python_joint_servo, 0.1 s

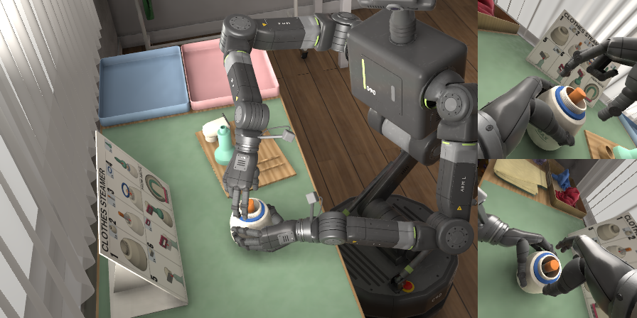R joints 112 19 -105 89 79 -49 42, 575 26 130, 0 0 -100, 81 58 0, 87, tips 15 -4 124, 24 98 125, 6 98 125, -10 40 66, -21 39 60. L joints 32 26 -31 98 55 -27 60, 581 34 61, 17 -95 -25, -99 -17 -1, 96, tips 15 19 120, 21 -98 127, 4 -100 126, -12 -102 122, -28 -97 106. Torso joints 193. Base. Camera 1043 880 1192, -34 -64 -68, -83 54 -9
right.servo_j([1.962, 0.337, -1.839, 1.550, 1.384, -0.864, 0.729])
right.gripper.move(0.087)
right.move_thumb(0.015, -0.004, 0.124)
right.move_index(0.024, 0.098, 0.125)
right.move_middle(0.006, 0.098, 0.125)
right.move_ring(-0.010, 0.040, 0.066)
right.move_little(-0.021, 0.039, 0.060)
left.servo_j([0.557, 0.446, -0.540, 1.710, 0.964, -0.479, 1.042])
left.gripper.move(0.096)
left.move_thumb(0.015, 0.019, 0.120)
left.move_index(0.021, -0.098, 0.127)
left.move_middle(0.004, -0.100, 0.126)
left.move_ring(-0.012, -0.102, 0.122)
left.move_little(-0.028, -0.097, 0.106)
torso.move(0.193)
base.move(0.000, 0.000, 0.000)

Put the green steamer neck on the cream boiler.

right.servo_j([1.969, 0.352, -1.813, 1.540, 1.445, -0.869, 0.626])
right.gripper.move(0.064)
right.move_thumb(0.015, 0.009, 0.124)
right.move_index(0.024, 0.086, 0.125)
right.move_middle(0.006, 0.086, 0.125)
right.move_ring(-0.010, 0.041, 0.065)
left.servo_j([0.558, 0.445, -0.539, 1.707, 0.958, -0.489, 1.050])
left.gripper.move(0.089)
left.move_thumb(0.014, 0.004, 0.123)
left.move_index(0.020, -0.085, 0.129)
left.move_middle(0.004, -0.093, 0.127)
left.move_ring(-0.012, -0.097, 0.123)
left.move_little(-0.028, -0.098, 0.106)
